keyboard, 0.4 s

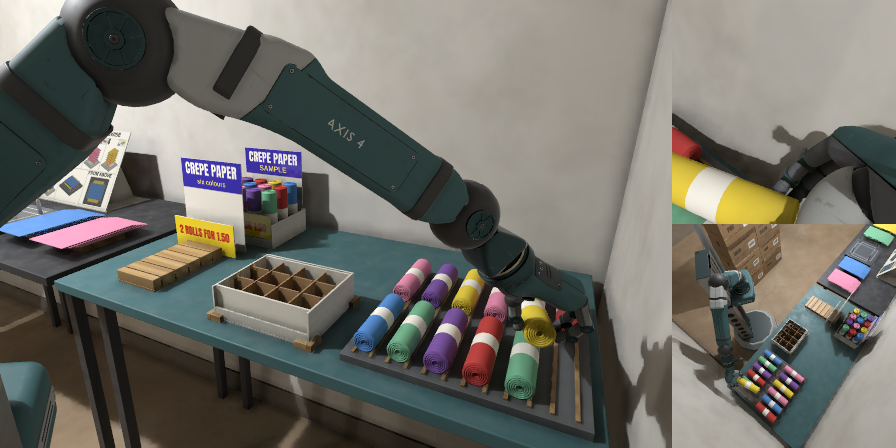R 278 320 509, 13 91 40, 96 -1 -28, 33, tips 15 23 124, 21 71 125, 4 72 125. Base. Camera 432, 0 32 95, 100 0 0

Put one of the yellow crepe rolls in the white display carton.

> a37 r36 w31 k7 q11 l4 x15
